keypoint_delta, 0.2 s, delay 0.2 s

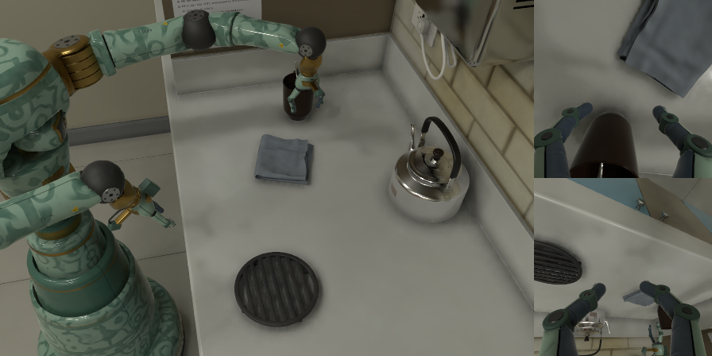R -187 728 592, 39 87 31, -63 0 78, 28, tips 0 -20 97, 0 19 97. L 90 769 954, 0 100 0, -96 0 -29, 50, tips 0 30 97, 0 -30 97. Camera 868, 0 73 69, 100 0 0

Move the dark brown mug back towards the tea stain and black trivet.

R500500500503500497497500504i500500500 L500500500468500490532500510t500540484i500457483
